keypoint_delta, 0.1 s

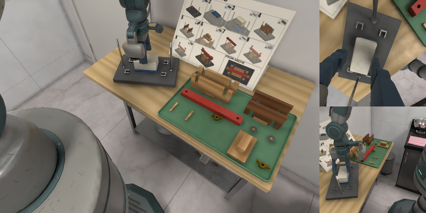R -92 515 629, 0 100 0, -16 0 -99, 64. Camera 1412, -4 80 60, 100 5 0

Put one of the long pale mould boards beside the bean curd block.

R509482484499500478502500520
